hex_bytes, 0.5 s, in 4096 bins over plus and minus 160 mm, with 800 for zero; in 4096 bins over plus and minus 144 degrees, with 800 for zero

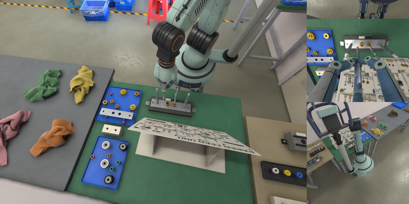R 37 530 367, 0 100 0, 76 0 -65, 3, tips 0 -8 146, 10 6 146, -8 5 146. Base. Camera 1484, -2 88 48, 100 3 0

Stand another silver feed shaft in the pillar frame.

8788BF97A7F6809800FFF800800800800800800800800800800800800
